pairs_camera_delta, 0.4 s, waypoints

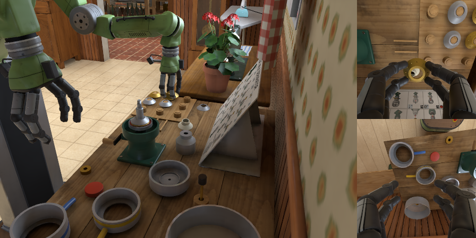R -255 14 595, 16 89 42, 37 -45 81, 72, tips 18 -44 147, 18 44 147, -18 44 147, -18 -44 147. L -28 -101 1110, 0 87 49, 29 -47 84, 33, tips 19 24 146, 18 -25 146, -18 -24 146, -18 25 146. Base. Camera 574, 1 -88 -48

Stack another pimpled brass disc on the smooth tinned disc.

R: position x=+0 y=+0 z=+0 grip=+1 thumb thumb_x=+0 thumb_y=+0 thumb_z=+0 index index_x=+0 index_y=+0 index_z=+0 middle middle_x=+0 middle_y=+0 middle_z=+0 ring ring_x=+0 ring_y=+0 ring_z=+0 | L: position x=-51 y=-3 z=-138 rotation rx=-0.4 ry=-0.5 rz=+0.9 grip=-15 thumb thumb_x=-1 thumb_y=-3 thumb_z=-1 index index_x=+0 index_y=+7 index_z=-2 middle middle_x=+0 middle_y=+6 middle_z=-1 ring ring_x=+0 ring_y=-9 ring_z=-3 | base forward=+0 left=+0 turn_left=+0.0
